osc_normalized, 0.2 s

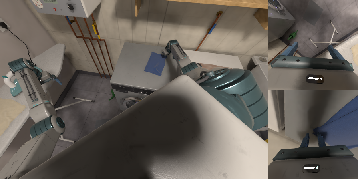R 596 -771 25, 32 -32 -89, 19 94 -28, 28. L 724 239 147, 0 0 -100, 0 100 0, 110. Camera 110 -39 744, 40 -27 -87, -56 -83 0

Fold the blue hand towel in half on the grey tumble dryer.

[-0.006, -0.053, -0.001, 0.000, 0.000, 0.000, 0.49, 0.000, 0.000, 0.000, 0.000, 0.000, 0.000, -1.00]
